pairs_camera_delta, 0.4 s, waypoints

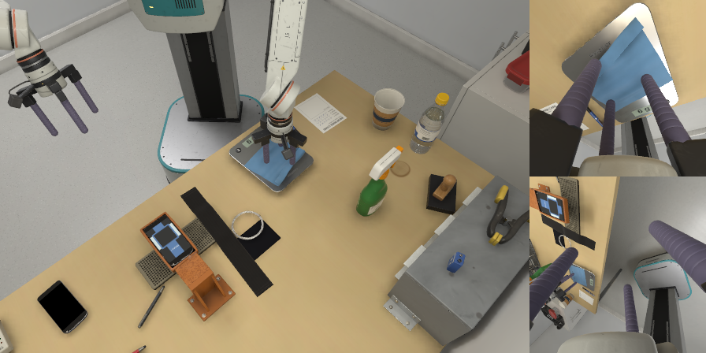R -476 -136 997, 31 76 57, -94 33 7, 116. L 44 -63 1145, 3 56 83, -91 36 -21, 69. Camera 980, -3 -55 -83

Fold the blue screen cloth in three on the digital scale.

R: position x=+0 y=+1 z=+0 | L: position x=+1 y=+13 z=+24 rotation rx=-0.1 ry=+1.4 rz=+1.3 grip=-43
